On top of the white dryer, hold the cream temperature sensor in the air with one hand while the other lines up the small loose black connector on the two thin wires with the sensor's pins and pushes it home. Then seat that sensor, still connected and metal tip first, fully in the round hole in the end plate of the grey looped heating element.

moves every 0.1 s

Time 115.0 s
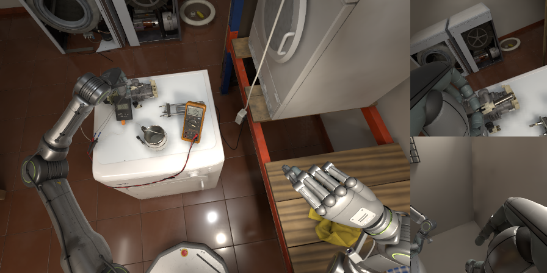C568 R545619279447536576432428487014t518533648i518579649m507552588r488548578l475547571e605694216 L422691380520598509528504404000t520455627i522435629m508447575r488449567l474450561e365681295

R500482498e498484501 Le499493499
R500480498e498482501 Le498492498
R501478498e499480501 Le498491498
R501477498e499479501 Le498491498
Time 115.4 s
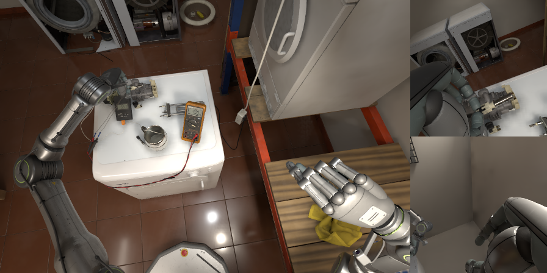C568 R545612279447536576432428487014t518533648i518579649m507552588r488548578l475547571e605687216 L422691380520598509528504404000t520455627i522435629m508447575r488449567l474450561e363677293

R501475498e499477501 L500499498e499491498
R500474498e498476501 Le499491498
R500473498e498475501 Le499491498
R500472498e498474501 Le500491498
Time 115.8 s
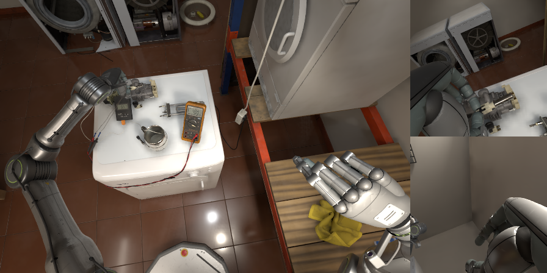C568 R545603279447536576432428487014t518533648i518579649m507552588r488548578l475547571e605678216 L421691380520598509528503404000t520455627i522435629m508447575r488449567l474450561e362672291

R500472497e498474501 Le500492498
R500472497e499474501 Le501493499
R500474497e498476501 Le502494499
R500474498e498476502 Le502494499
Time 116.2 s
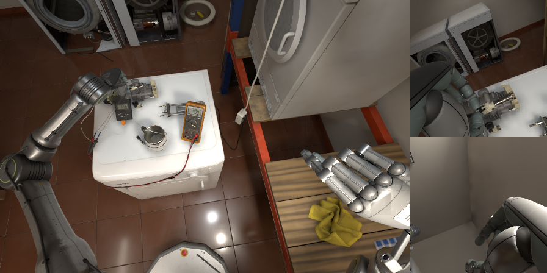C568 R545595279447536576432428487014t518533648i518579649m507552588r488548578l475547571e605669216 L421691380520598509528503404000t520455627i522435629m508447575r488449567l474450561e361667290

R500474498e498476501 Le502494499
R500475498e498476501 L500498498e503494499
R500476498e498478501 Le503495499
R500478498e498480501 Le504496499
